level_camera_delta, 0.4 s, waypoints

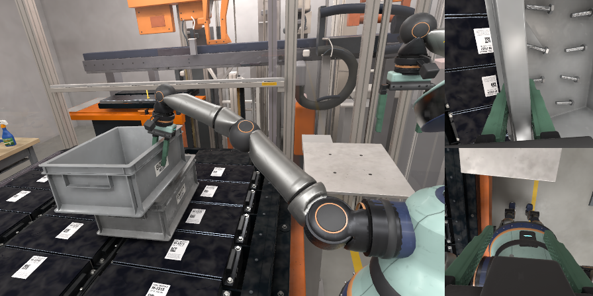R 428 264 656, 0 100 0, 97 0 -24, 80. L -245 396 831, -26 97 0, -94 -25 22, 23. Camera 524, -3 40 92, 100 7 0

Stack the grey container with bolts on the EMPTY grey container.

R502500499500500500500 L494500503501498506477
